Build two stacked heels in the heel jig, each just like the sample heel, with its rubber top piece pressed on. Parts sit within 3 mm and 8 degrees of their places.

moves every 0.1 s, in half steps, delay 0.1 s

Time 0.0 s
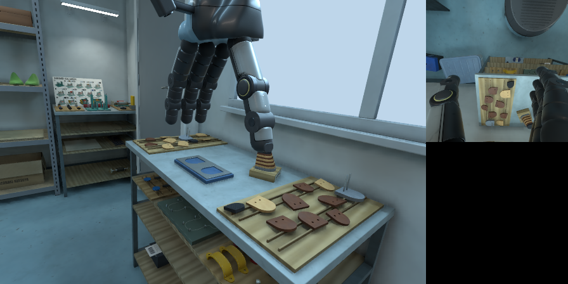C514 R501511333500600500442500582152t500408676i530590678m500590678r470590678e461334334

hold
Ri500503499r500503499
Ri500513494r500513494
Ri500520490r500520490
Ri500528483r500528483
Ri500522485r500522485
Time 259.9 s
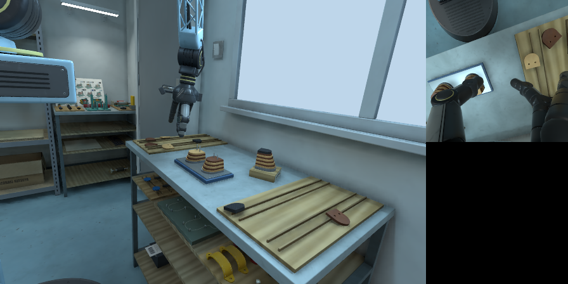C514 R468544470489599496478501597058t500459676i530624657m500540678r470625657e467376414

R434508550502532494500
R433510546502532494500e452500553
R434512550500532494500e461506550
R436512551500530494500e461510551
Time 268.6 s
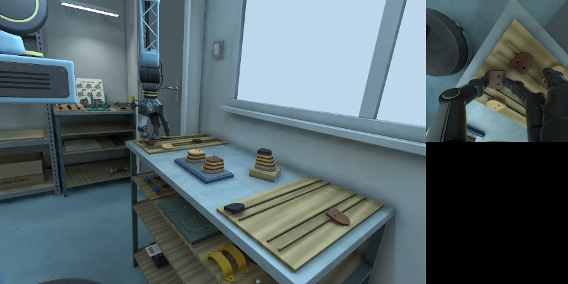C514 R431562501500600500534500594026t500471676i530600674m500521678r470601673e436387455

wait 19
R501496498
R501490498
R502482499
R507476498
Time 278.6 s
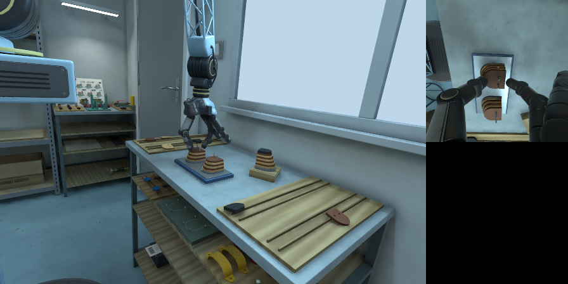C514 R488554454499600503581499558038t500468676i530622659m500530678r470623658e468377415

R490468512t500493500
R482460522
R467466537
R454478547
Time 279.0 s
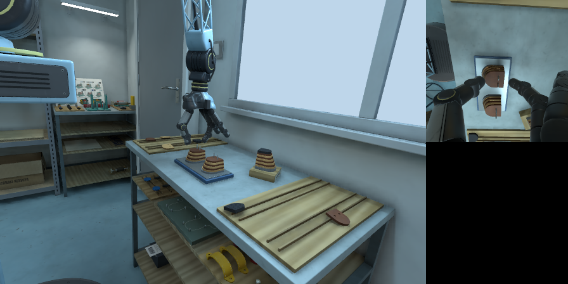C514 R486548456499600503581499558051t500462676i530622659m500536678r470623659e464373413

R446494560
R443504565
R440510566498500499500
R440512566
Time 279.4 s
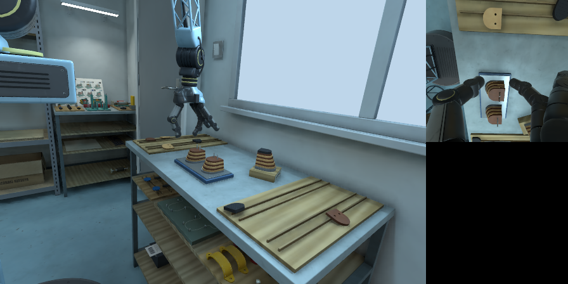C514 R475546469499600503581499558052t500461676i530622659m500537678r470623659e456372422

R440514566
R443518563501498498500
R447524558499498498500
R450530553
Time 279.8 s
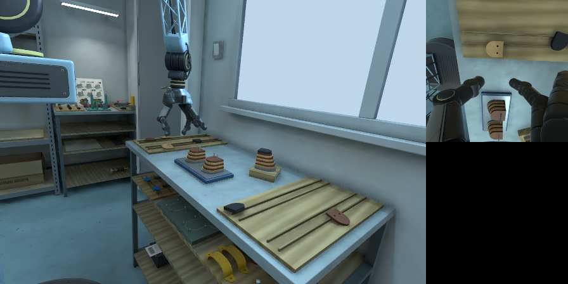C514 R462549483500600502581499558052t500461676i530622659m500537678r470623659e448375435

R465538538
R477542523
R489536511
R496524505
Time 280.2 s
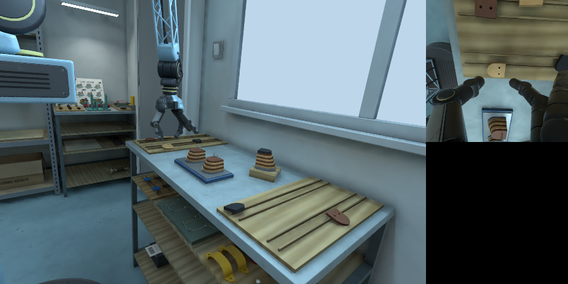C514 R454557492500600501581499559053t500461676i530622659m500537678r470623659e443382447

R499510502
hold
hold
R500500500
R500504500
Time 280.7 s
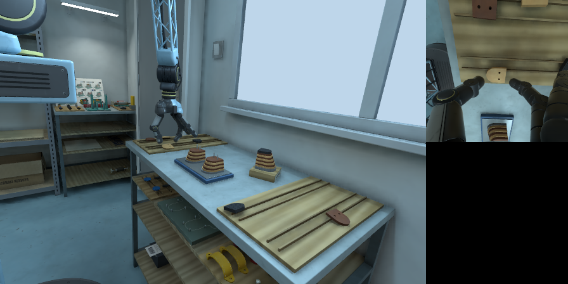C514 R453560493500600501581499559053t500461676i530622659m500537678r470623659e443384449

R498510501
R497512503
R497510503
R498510501
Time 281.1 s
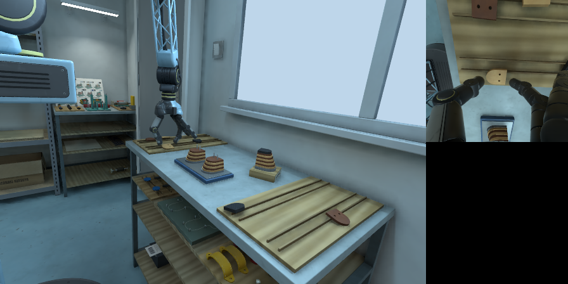C514 R453562493500600501581499559053t500461676i530622659m500537678r470623659e443386451

R496512501498500499500
R498512501
R498512501
R498510499
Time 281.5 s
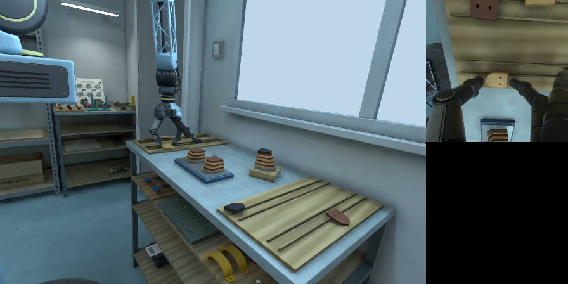C514 R452565494500600500581499559053t500461676i530622659m500537678r470623659e442388453

R501510498
R501510498
R500506500
R500500500
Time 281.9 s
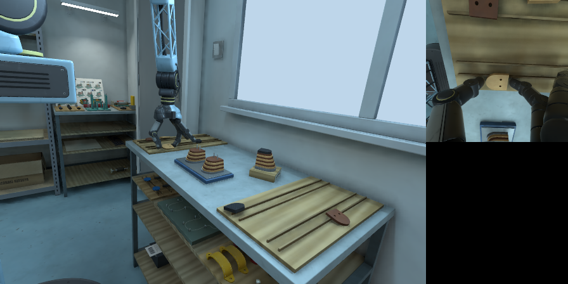C514 R452567493500600500581500559052t500461676i530622659m500537678r470623659e443389454

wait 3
Rt500499500
hold
Rt500503500i500503497m500497500r500502498
Rt500505500m500495500
hold
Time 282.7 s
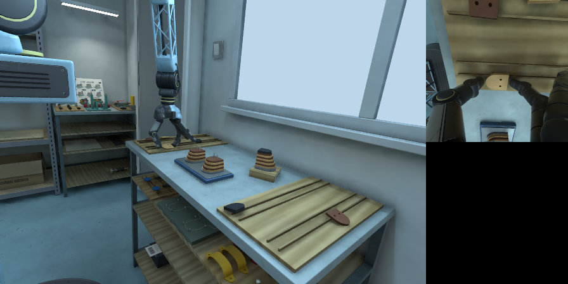C514 R452567493500600500581500559051t500461676i530622659m500536678r470622659e442389454

Rt500505500i500503497m500495500
Rt500501500m500499500
Rt500503499i500502498m500495499r500502498
Rt500506499i500499501m500491498r500498502
Rt500507498i500494504m500490497r500494505
Rt500508498i500492506m500489497r500491507
Ri500492506r500491506
